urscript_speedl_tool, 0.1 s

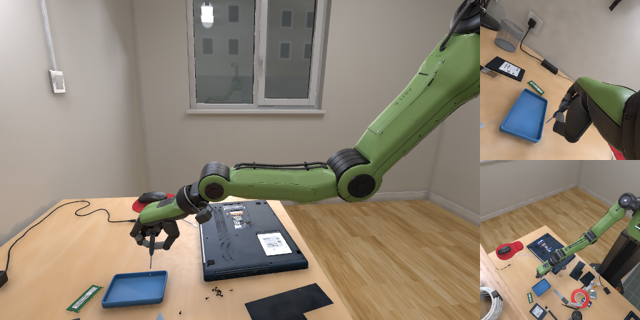R -197 354 508, -23 97 8, -97 -24 3, 0, tips 17 36 106, 18 57 108, 7 45 63, -10 43 56. Camera 1181, 0 27 96, 100 -1 0

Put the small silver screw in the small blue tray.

speedl(in_tool([-0.003, 0.001, -0.005, 0.00, 0.00, 0.00]), a=5)
rq_move(255)
set_thumb([0.000, 0.000, 0.000])
set_index([0.000, 0.000, 0.000])
set_middle([0.000, 0.000, 0.000])
set_ring([0.000, 0.000, 0.000])
